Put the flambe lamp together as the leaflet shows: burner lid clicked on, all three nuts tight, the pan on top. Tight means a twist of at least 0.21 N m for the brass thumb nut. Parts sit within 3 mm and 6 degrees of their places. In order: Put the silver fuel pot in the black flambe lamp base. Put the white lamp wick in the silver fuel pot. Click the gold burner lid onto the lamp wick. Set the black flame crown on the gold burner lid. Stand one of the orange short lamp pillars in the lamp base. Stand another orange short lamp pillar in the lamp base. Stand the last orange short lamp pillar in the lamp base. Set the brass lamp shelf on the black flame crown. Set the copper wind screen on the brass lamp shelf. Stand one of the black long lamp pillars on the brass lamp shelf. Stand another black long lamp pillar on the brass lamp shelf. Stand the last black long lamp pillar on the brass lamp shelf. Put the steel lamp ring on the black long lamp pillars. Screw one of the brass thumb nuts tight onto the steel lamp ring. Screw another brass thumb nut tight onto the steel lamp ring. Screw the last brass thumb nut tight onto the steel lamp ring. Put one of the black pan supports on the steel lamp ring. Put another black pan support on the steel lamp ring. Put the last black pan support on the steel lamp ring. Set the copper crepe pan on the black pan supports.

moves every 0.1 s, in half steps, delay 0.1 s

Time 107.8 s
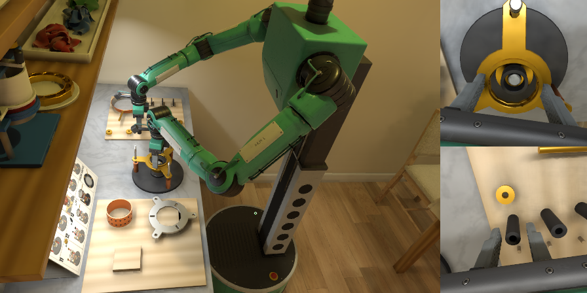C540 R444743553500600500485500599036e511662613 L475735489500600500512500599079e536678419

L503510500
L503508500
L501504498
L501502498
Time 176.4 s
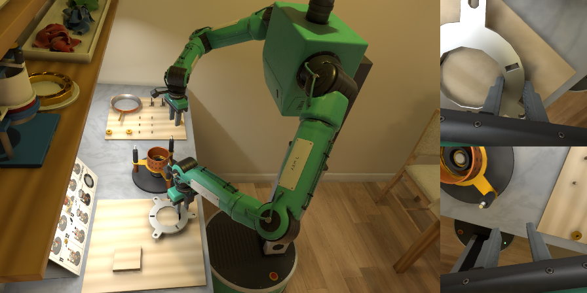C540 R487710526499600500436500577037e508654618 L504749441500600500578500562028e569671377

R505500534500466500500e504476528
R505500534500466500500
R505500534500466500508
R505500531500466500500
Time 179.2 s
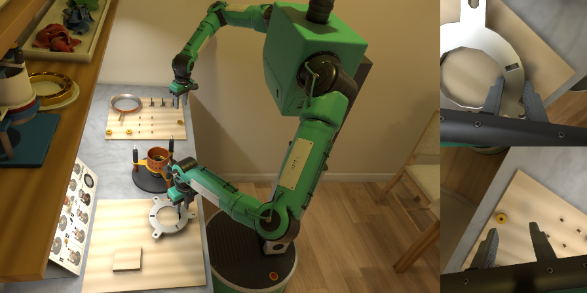C540 R489720569501600500445500417045e526632649 L504749441500600500578500562028e569671377

R500522520500466500500
R501524518499466502500
R503526520499466502500
R504528518500466500500
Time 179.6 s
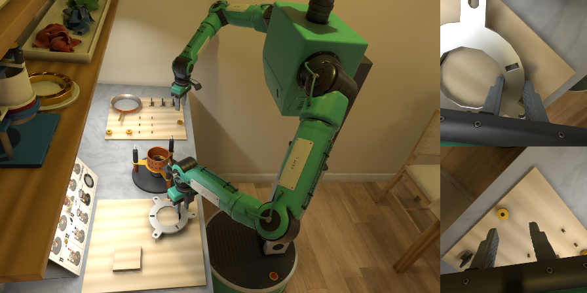C540 R489725573500600499465500406045e527632650 L504749441500600500578500562028e569671377

R504530515500466500500
R502532514500466500500
R504532515502466501500
R502534514502466501500
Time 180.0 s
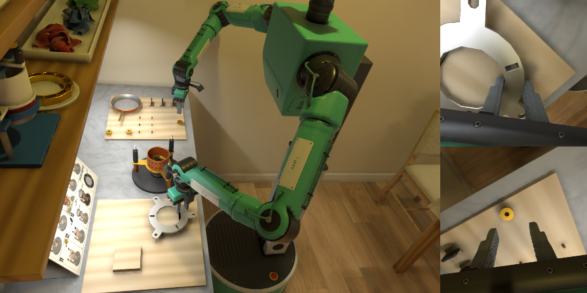C540 R489732577501600500491500400045e528634650 L504749441500600500578500562028e569671377

R502538511500468500500e490506493
R503544510499474502500
R502546507499482502500
R504544505500492500500
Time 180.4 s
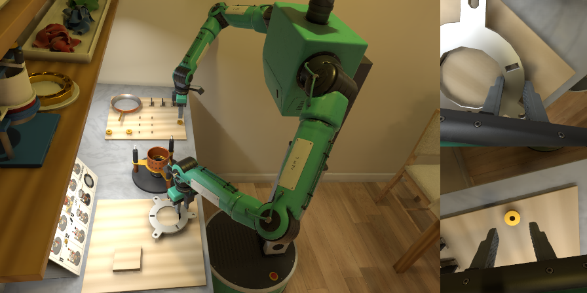C540 R489743580500600500514500401045e526636648 L504749441500600500578500562028e569672377

R504538505500498500500
R504532501
R503526500
R503520500
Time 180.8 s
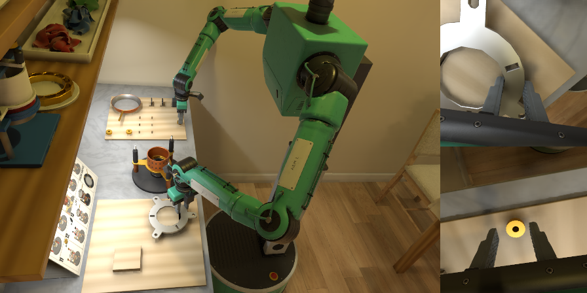C540 R490750580501600500515500401045e525640646 L504749441500600500578500562028e569672377

R501516498
hold
hold
R502498501
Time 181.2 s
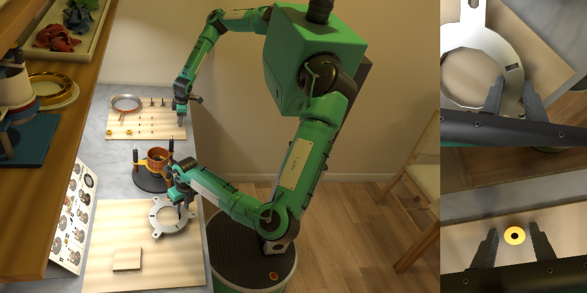C540 R490753580500600500515500401045e525641645 L504749441500600500578500562028e569672377

hold
hold
hold
R502498497
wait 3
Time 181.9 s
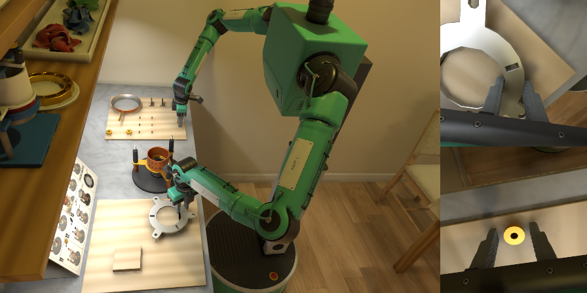C540 R490753580500600500515500401045e525641645 L504749441500600500578500562028e569672377

L504496498
L502494497
L501490498e492492497
L501486498
L501484498
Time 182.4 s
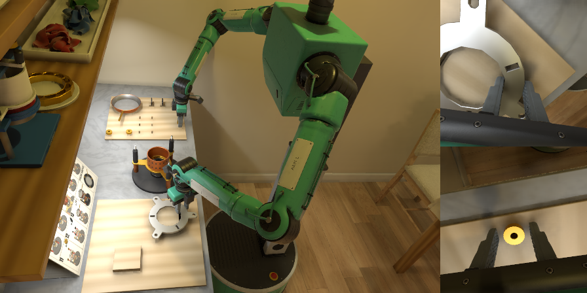C540 R490753580500600500515500401045e525641645 L504748441500600501578500562028e568670376

L501482498499500502500
L503482500
L503486500
L502490501
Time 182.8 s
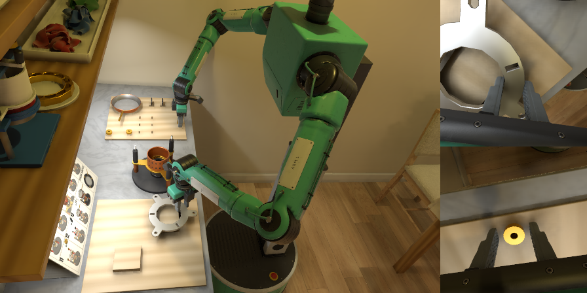C540 R490753580500600500515500401045e525641645 L504745441500600500578500562028e568669375

L500492500
L500494500
hold
hold
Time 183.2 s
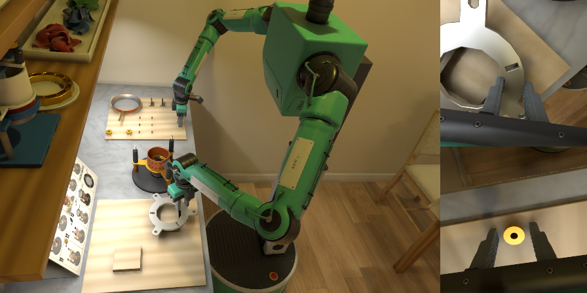C540 R490753580501600500515500401045e525641645 L504744441500600501578500562028e568669375

L503492500
L503486500
L503474500
L502464501
L500454500
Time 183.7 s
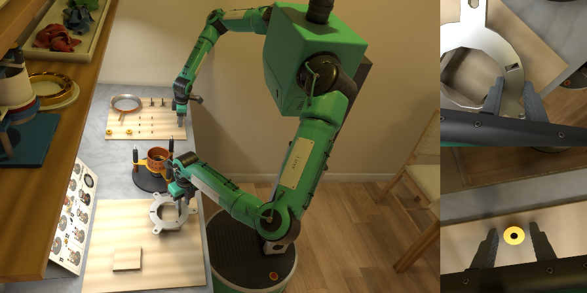C540 R490753580500600500515500401045e525641645 L504741441500600501578500562028e568668374

L501444498
L502434497
L504428498
L502422504499498502500
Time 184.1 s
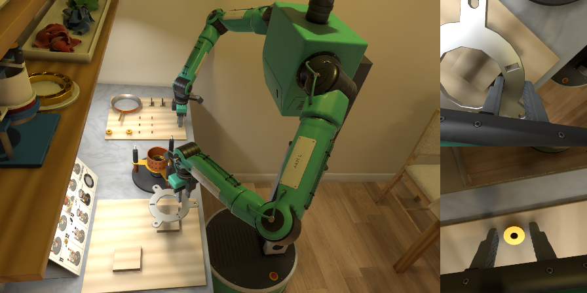C540 R490753580501600500515500401045e525641645 L504728441500600501578500562028e567664371

L498422509499494502500
L491430526500486500500
L483442543500476500500
L476464557499470502500
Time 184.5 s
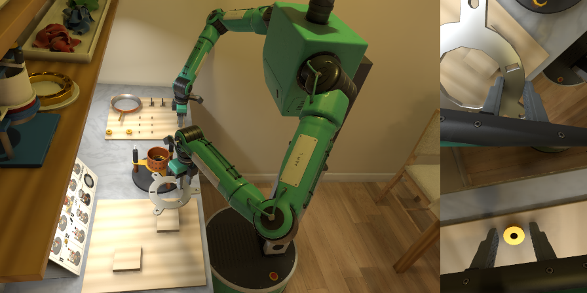C540 R490753580500600500515500401045e525641645 L503713444500600500573500568028e561663373

L471482566499468502500
L470492567499466502500
L471496563499466502500
L473498557499468502500
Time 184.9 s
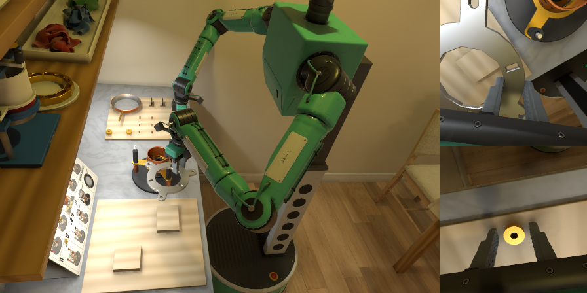C540 R490753580501600500515500401045e525641645 L495710460499600499550501586028e551670387

L474496555502468501500e462518554
L476496557502466501500
L474496558499466502500
L472496561499466502500e454498556
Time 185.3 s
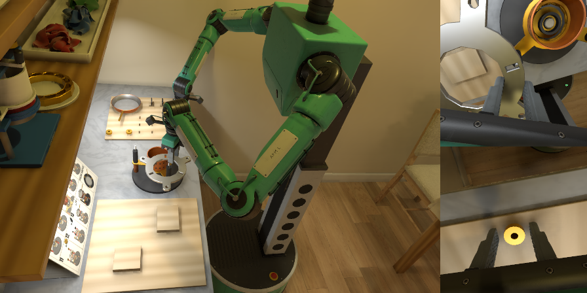C540 R490753580500600500515500401045e525641645 L490710471500600500530500595028e543674399

L470496565499466502500e451488553
L468496566499468502500
L469494569499470502500
L472496569500478503500
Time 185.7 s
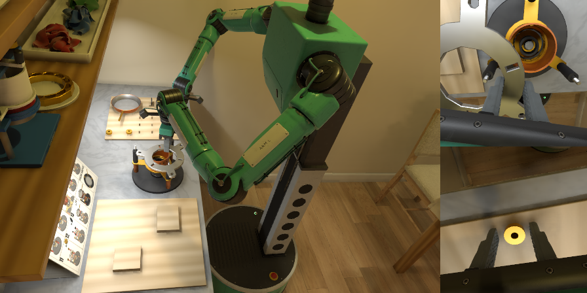C540 R490753580501600500515500401045e525641645 L482710486500600499505501600028e534674413

L472496564500486503500
L475498554
R502496497 L479498545500498500500
L486504532
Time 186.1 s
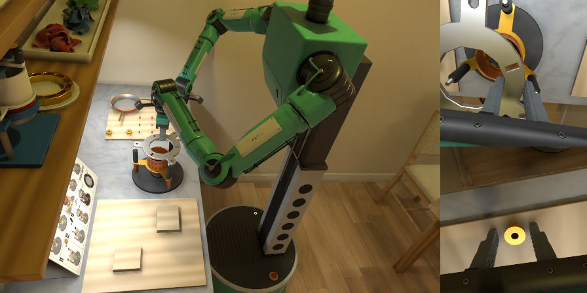C540 R490753580501600500515500401045e525641645 L476710500499600500495500600028e529674426

L493510520
L497512510
L500514503
L501512498
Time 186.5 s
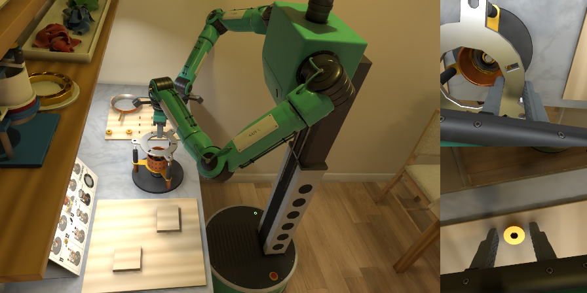C540 R490753580500600500515500401045e525641645 L474713504499600500495500600028e528674429

L502508497
L504502498
hold
L501496498
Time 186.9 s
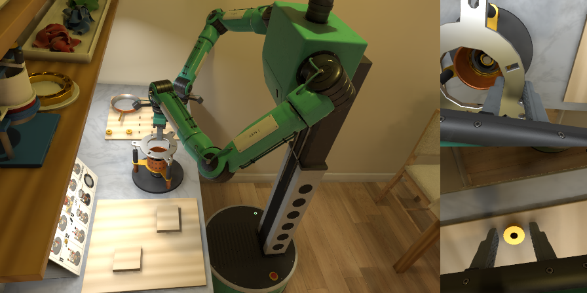C540 R490753580501600500515500401045e525641645 L474715504499600500495500600028e529674429

L501496498
hold
hold
L502498497
L502500497498498499500
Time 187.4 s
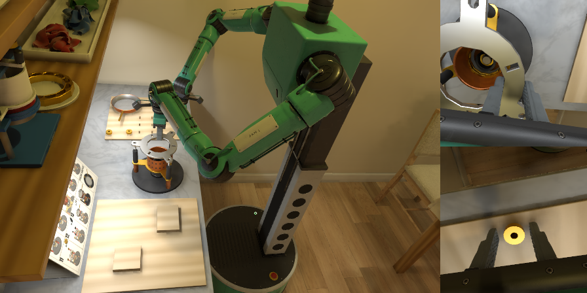C540 R490753580501600500515500401045e525641645 L474715504499600500495500600028e529674430

L502502497
L504504498e494496498
L504506498
L501504498
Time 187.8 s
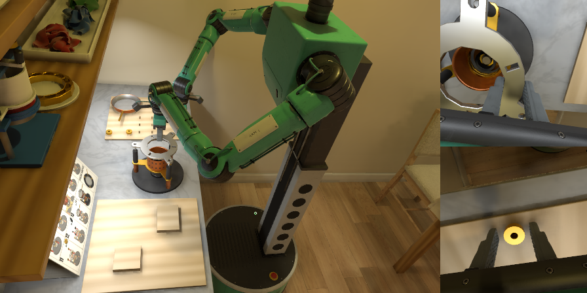C540 R490753580501600500515500401045e525641645 L474717504500600500494500600028e529674429

L501504498
L502506497
L502508497
L504508498499500502500
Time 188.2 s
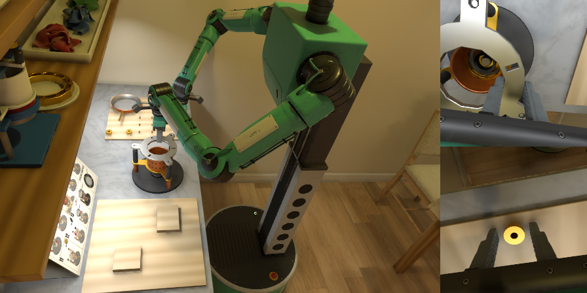C540 R490753580500600500515500401045e525641645 L474719504500600500494500600028e529675429

L504506498
L501506498
L501506498
L503504500
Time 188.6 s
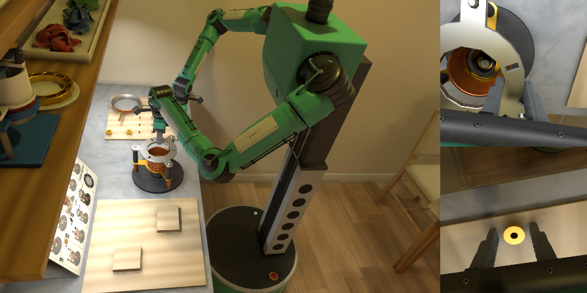C540 R490753580500600500515500401045e525641645 L474721504499600500494500600028e530675429

L503504500
L503504500
L501502498
L501500498
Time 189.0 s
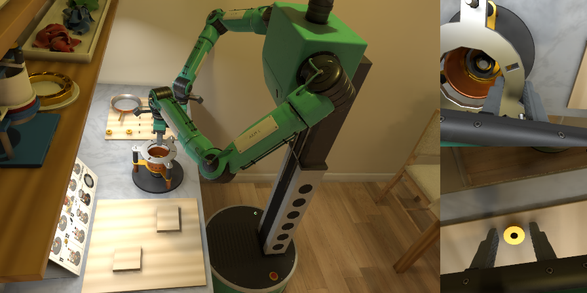C540 R490753580500600500515500401045e525641645 L474723504500600500495500600028e530676430

hold
hold
L501500498500500500514
hold
hold
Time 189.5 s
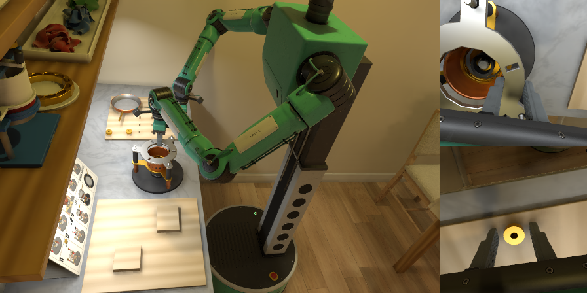C540 R490753580500600500515500401045e525641645 L474723504499600500495500600042e530676430

hold
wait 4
L504496498
L503490500
L501484498
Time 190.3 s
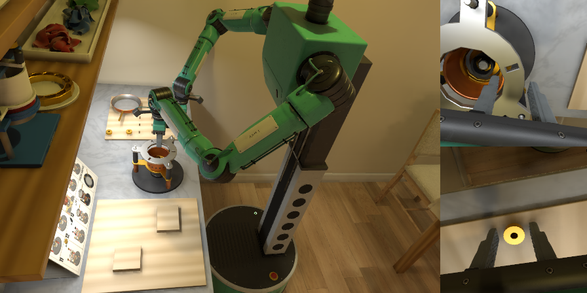C540 R490753580501600500515500401045e525641645 L474722504499600500495500600042e530676430

L501470498
L502456497
L505440494
L509434484
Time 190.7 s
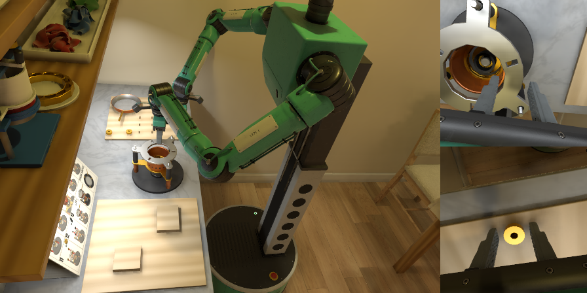C540 R490753580501600500515500401045e525641645 L474715504499600500494500600042e528674429

L518450456e498484459
L526472427e504476421
L533488412
L534498411e531492418
